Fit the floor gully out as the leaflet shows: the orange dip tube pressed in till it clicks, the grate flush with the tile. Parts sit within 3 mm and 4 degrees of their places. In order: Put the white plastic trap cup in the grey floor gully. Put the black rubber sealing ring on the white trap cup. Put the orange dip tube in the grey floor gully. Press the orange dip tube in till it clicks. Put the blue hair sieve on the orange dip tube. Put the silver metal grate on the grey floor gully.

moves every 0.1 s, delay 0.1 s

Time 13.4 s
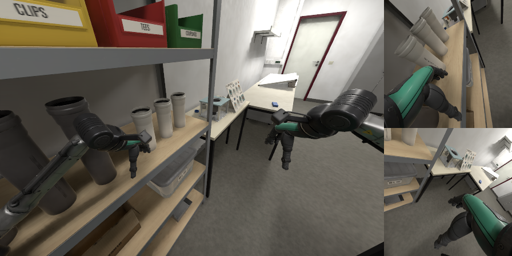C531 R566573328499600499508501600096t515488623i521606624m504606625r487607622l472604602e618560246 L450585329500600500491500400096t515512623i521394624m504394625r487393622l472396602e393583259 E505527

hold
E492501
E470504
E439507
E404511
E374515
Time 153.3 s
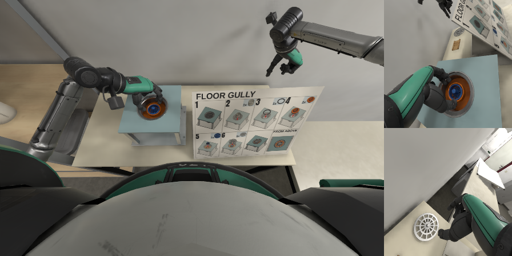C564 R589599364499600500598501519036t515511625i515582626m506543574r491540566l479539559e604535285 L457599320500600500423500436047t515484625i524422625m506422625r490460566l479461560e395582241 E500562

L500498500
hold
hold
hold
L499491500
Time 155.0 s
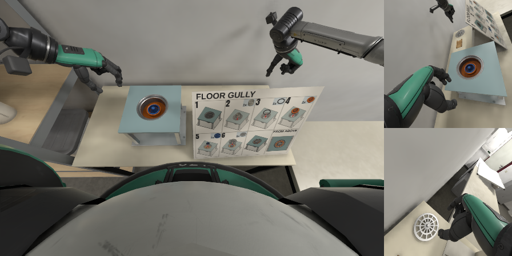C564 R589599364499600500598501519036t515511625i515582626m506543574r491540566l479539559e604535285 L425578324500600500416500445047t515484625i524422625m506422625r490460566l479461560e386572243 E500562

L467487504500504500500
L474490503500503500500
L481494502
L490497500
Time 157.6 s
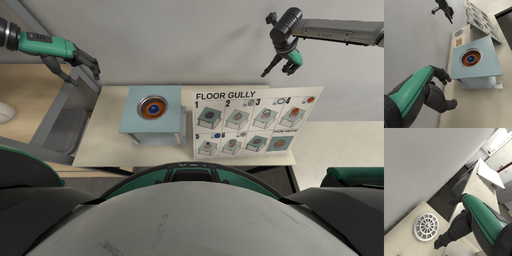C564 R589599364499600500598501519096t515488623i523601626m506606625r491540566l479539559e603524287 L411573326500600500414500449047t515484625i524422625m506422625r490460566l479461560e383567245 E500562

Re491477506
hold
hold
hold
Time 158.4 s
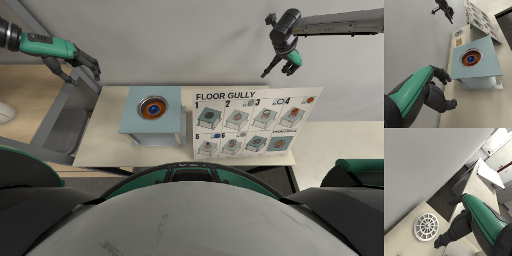C564 R589600364499600500598501519095t515491624i523598627m506604625r491540566l479539559e599517289 L411574326500600500414500449047t515484625i524422625m506422625r490460566l479461560e383567245 E500562

R501512499t500513500m500488500e501511501
R501514499t500510500i500494499m500488500
R501514499t500511500i500489500m500488500
R500514500t500512500i500487500m500488500
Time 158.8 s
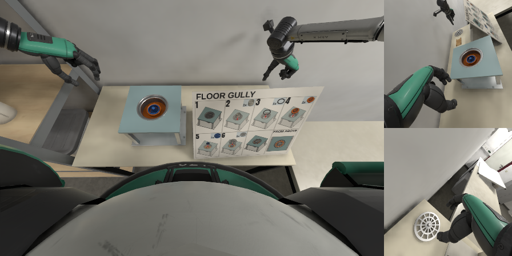C564 R589605363499600500598501519068t515505625i523589625m506588625r491540566l479539559e600520289 L411573326500600500414500449047t515484625i524422625m506422625r490460566l479461560e383567245 E500562

R499514499t500511500i500488500m500488500e499510502
R499514499t500510500i500488500m500488500e500513501
R500514499t500509500i500488500m500488500e500513501
R501513500t500509500i500495500m500495500
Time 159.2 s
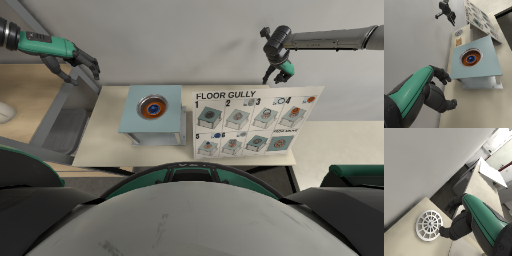C564 R589611363499600500598501519039t515518625i523573625m506573626r491540566l479539559e599524290 L411573326500600500414500449047t515484625i524422625m506422625r490460566l479461560e383567245 E500562

R500514500t500505500i500495500m500495500
R500514499t500504500
R500514499t500501499i500498499
R500514499t500507498i500496499m500496498r499500499l500501499
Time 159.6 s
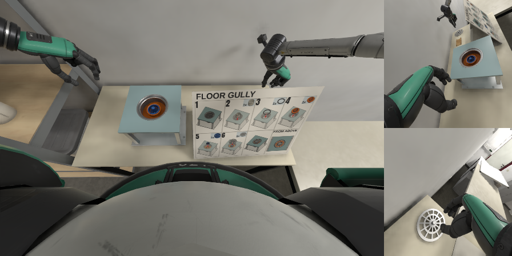C564 R589616363499600500598501519026t515525625i523567625m506566626r491540566l479539559e598527291 L411573326500600500414500449047t515484625i524422625m506422625r490460566l479461560e383567245 E500562

R500514499t500502500i500499500m500499500r499500500l500501500
R500514500t500506499i500497500m500497499r500500499
R500514500t501509498i500496499m500496499r500500497l500500498
R500514500t500499500i500501500m500502500r500500501l500500501
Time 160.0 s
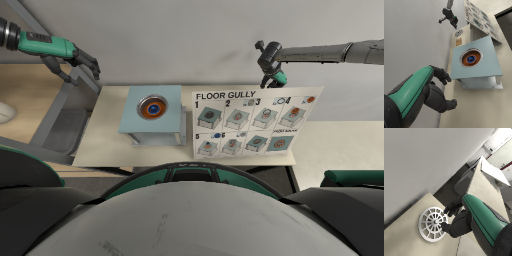C564 R589622363499600500598501519018t515531624i523564625m506564625r490540565l479539559e597530292 L411573326500600500414500449047t515484625i524422625m506422625r490460566l479461560e383567245 E500562

R500513499m500503501
R500513499r500500502
R500511499
R500509500
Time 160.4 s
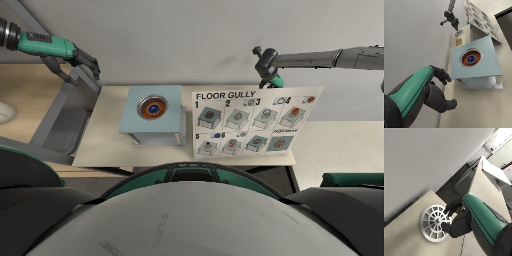C564 R589628363499600500598501519021t515529624i523565625m506565625r490540566l478539560e595533292 L411573326500600500414500449047t515484625i524422625m506422625r490460566l479461560e383567245 E500562

R499506500
R499503500
hold
hold
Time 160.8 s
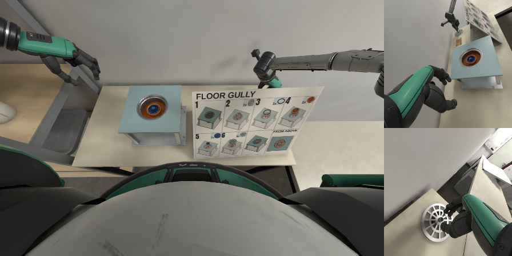C564 R589630362499600500598501519022t515529624i523565625m506565625r490540566l478539560e594535293 L411573326500600500414500449047t515484625i524422625m506422625r490460566l479461560e383567245 E500562

hold
R500501500
R500502501
R500503502
R500504502
R499505501
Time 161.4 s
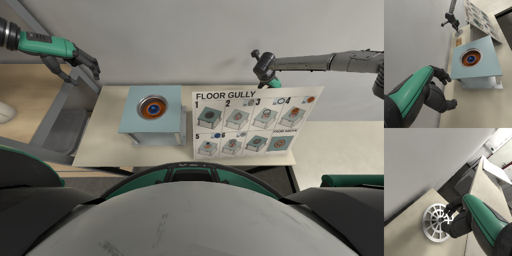C564 R589631363499600500598501519022t515529624i523565625m506565625r490540566l478539560e594535293 L411573326500600500414500449047t515484625i524422625m506422625r490460566l479461560e383567245 E500562

R500505500
R500505501
R501506501
R500506500
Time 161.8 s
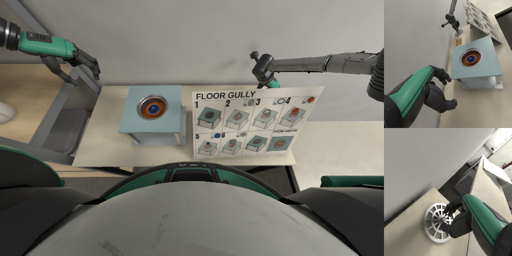C564 R589633363499600500598501519022t515529624i523565625m506565625r490540566l478539560e593537294 L411573326500600500414500449047t515484625i524422625m506422625r490460566l479461560e383567245 E500562

R500505499
R500505500
R500505500
hold
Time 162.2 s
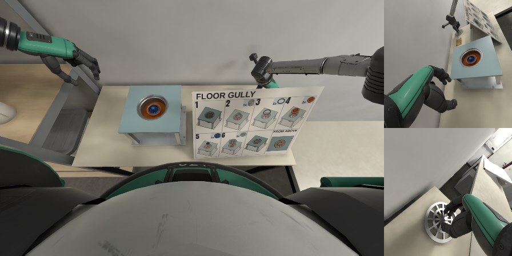C564 R589635363499600500598501519022t515529624i523565625m506565625r490540566l478539560e592538294 L411573326500600500414500449047t515484625i524422625m506422625r490460566l479461560e383567245 E500562

R500502499
hold
hold
hold
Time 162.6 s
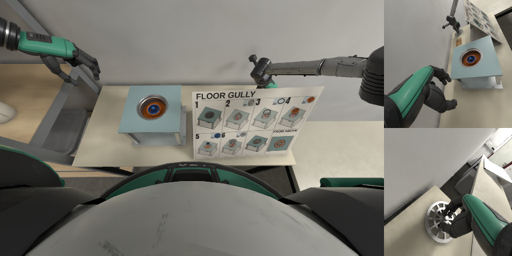C564 R589636363499600500598501519022t515529624i523565625m506565625r490540566l478539560e591539294 L411573326500600500414500449047t515484625i524422625m506422625r490460566l479461560e383567245 E500562

Rt500502500i500499500m500497500
Rt500504500i500496500m500495500
Rm500495500
Rt500503500i500496500m500495500
Rt500503500i500496500m500495500
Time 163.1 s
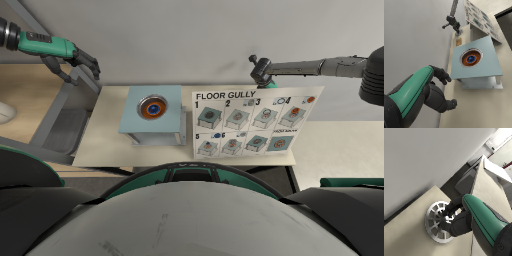C564 R589636363499600500598501519014t515532624i523562625m506561625r490540566l478539560e591539294 L411573326500600500414500449047t515484625i524422625m506422625r490460566l479461560e383567245 E500562

Rm500495500
Rt500503500i500496500m500500499
Rt500503500i500496500m500501499
Rt500498500i500496500
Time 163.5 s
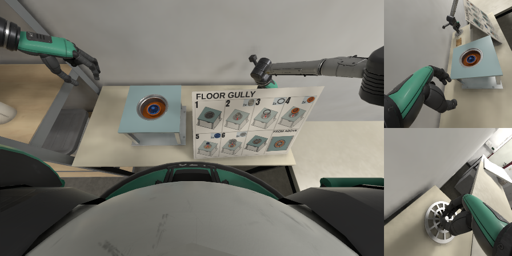C564 R589636363499600500598501519009t515534624i523558625m506559626r490540566l478539560e591539294 L411573326500600500414500449047t515484625i524422625m506422625r490460566l479461560e383567245 E500562

Rt499500500i500500499m500499500
Rt500505499i500499499m500496499r500500499l501500499
Rt500507498i499498499r500500497l501500497
Rt501505499
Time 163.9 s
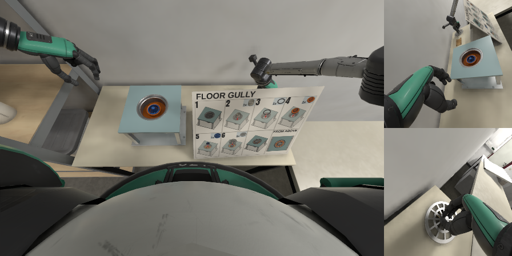C564 R589636363499600500598501519008t515535624i524557625m506558625r490540566l479539559e591539294 L411573326500600500414500449047t515484625i524422625m506422625r490460566l479461560e383567245 E500562

Rt500505498r500500497
Rr500500497l500500498
Rl500500498
Rr500500497l500500498
Rl500501498
R500498500
R500497500r500501498l500501498
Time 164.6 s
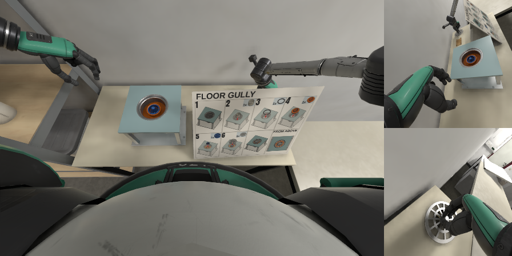C564 R589636363499600500598501519007t515535624i523557625m506558625r490540560l479540554e591539294 L411573326500600500414500449047t515484625i524422625m506422625r490460566l479461560e383567245 E500562

R500494500
R500491500i500497499m500496498r500501499
R500489500t500506499r500501499l500501499
R500490500t501503499i500499499m500498499
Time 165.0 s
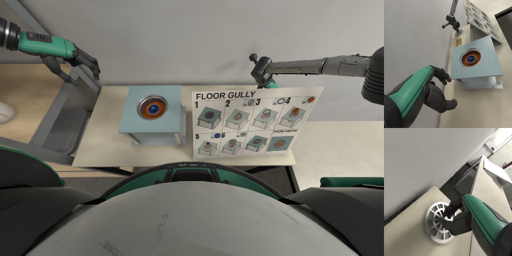C564 R589635363499600500598501519004t515537623i523556625m506557625r490540558l478541553e592538294 L411573326500600500414500449047t515484625i524422625m506422625r490460566l479461560e383567245 E500562

R500492500t500501500i500501500r500502500
R500492500t500501500i500500501l501500500
R501493500t499498502m500498501r500499509l501497508
R501494500t500499502i501498501m500498502
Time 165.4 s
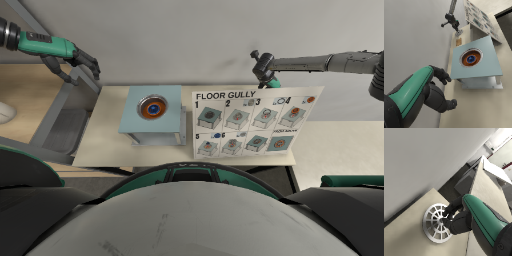C564 R589631363499600500598501519000t515540622i523555624m506555624r490542558l478542552e593536293 L411573326500600500414500449047t515484625i524422625m506422625r490460566l479461560e383567245 E500562

Rt500500501i501496500m500497501
Rt500503500m500497500
Rt500503500i500498500m500499500
Rt500503499i499499499m500498499r500500499l500500499
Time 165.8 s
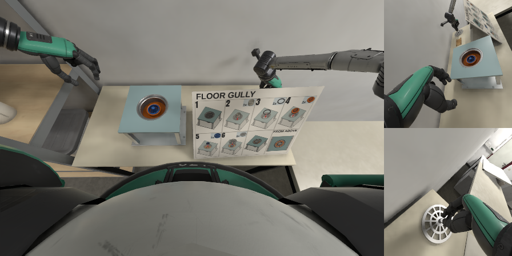C564 R589630363499600500598501519000t515540624i524552625m506552625r490540566l479539560e594535293 L411573326500600500414500449047t515484625i524422625m506422625r490460566l479461560e383567245 E500562

Rt500504499
R500501500t500499499i500503500m500503499
R500502500t500491500i501510501m500510500
R499503500t500487501i501512501m500513501r500500501l500500501
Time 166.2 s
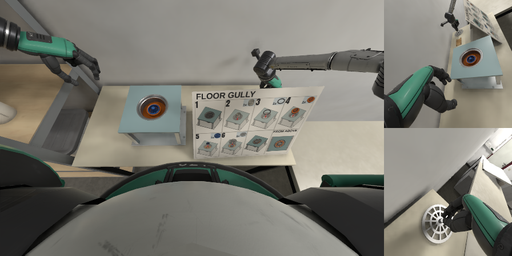C564 R589630363499600500598501519000t515541623i524553625m506553624r490540565l479539559e594535293 L411573326500600500414500449047t515484625i524422625m506422625r490460566l479461560e383567245 E500562

R499503500500501500500i500511500
R499503500
Rm500502500
hold
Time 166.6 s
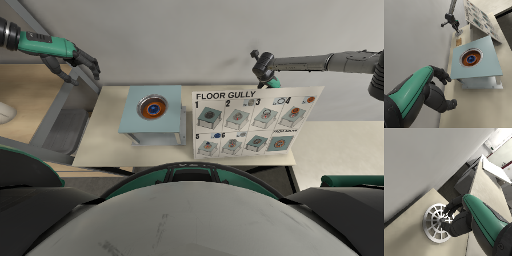C564 R589631363499600500598501518021t515529625i524565625m506565626r490540566l479539560e593536294 L411573326500600500414500449047t515484625i524422625m506422625r490460566l479461560e383567245 E500562

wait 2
R500501500
R500502500
R500504500
R500505500
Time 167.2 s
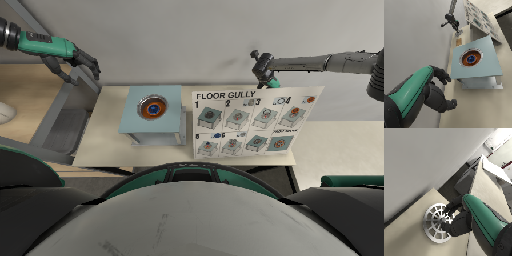C564 R589632363499600500598501518022t515529625i524566625m506565625r490540566l479539560e593536294 L411573326500600500414500449047t515484625i524422625m506422625r490460566l479461560e383567245 E500562

R500505499
R500505499
R500505499
R500506499
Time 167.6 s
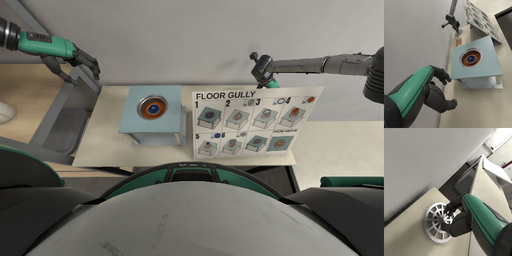C564 R589634363499600500598501518022t515529625i524566625m506565625r490540566l479539560e592537294 L411573326500600500414500449047t515484625i524422625m506422625r490460566l479461560e383567245 E500562

R500505500
R500504500
R499503500
hold
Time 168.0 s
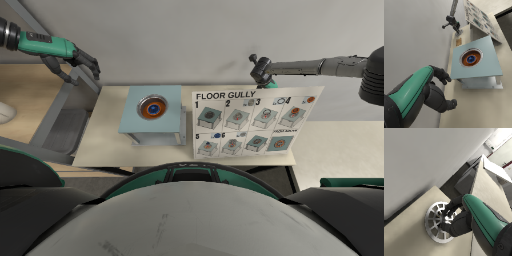C564 R589636363499600500598501518022t515529625i524566625m506565625r490540566l479539560e591539294 L411573326500600500414500449047t515484625i524422625m506422625r490460566l479461560e383567245 E500562

hold
hold
Rt500507500i500496500m500495500
hold
Ri500496500m500494500
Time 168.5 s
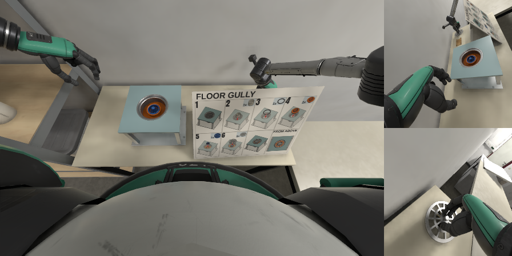C564 R588636363499600500598501518017t515532625i524564625m506563626r490540566l479539560e591539294 L411573326500600500414500449047t515484625i524422625m506422625r490460566l479461560e383567245 E500562

Rt500506500i500495500m500494500
Rt500505499m500494499
R500500500t500501499i500495500m500500499
Rt500500499i500495500
